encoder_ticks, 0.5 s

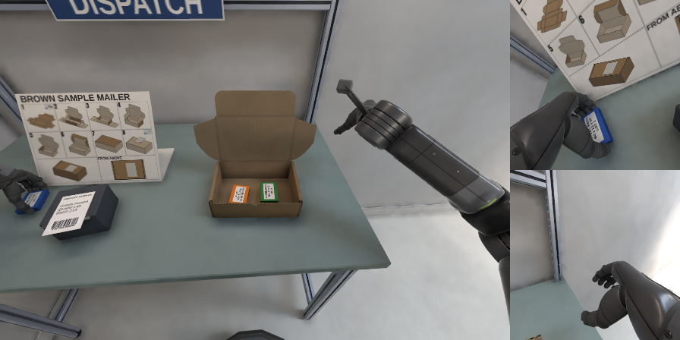R joints 64 51 -48 111 18 -85 100, 604 -308 187, 63 14 -77, 56 -77 32, 60, tips 15 9 125, 21 84 125, 4 85 125, -12 85 122, -27 83 111. L joints 83 76 -90 66 88 -44 5, 518 620 16, 0 0 -100, -97 -24 0, 67, tips 16 -5 125, 21 -87 125, 4 -88 125, -12 -88 122, -27 -85 109. Torso joints 277. Base. Head -4 40. Camera 103 -4 492, 72 -5 -69, -7 -100 0
2774,2631,1500,3306,2253,1077,3189,60,15,9,125,21,84,125,4,85,125,-12,85,122,-27,83,111,2997,2914,1029,2799,3053,1546,2104,67,16,-5,125,21,-87,125,4,-88,125,-12,-88,122,-27,-85,109,277,0,0,2048,2004,2509

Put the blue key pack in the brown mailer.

2774,2632,1501,3307,2254,1078,3189,60,15,9,125,21,84,125,4,85,125,-13,85,122,-28,87,110,3029,2927,1052,2818,3037,1497,2110,52,16,-28,123,21,-74,124,4,-80,124,-12,-84,122,-27,-84,109,277,0,0,2048,2004,2509
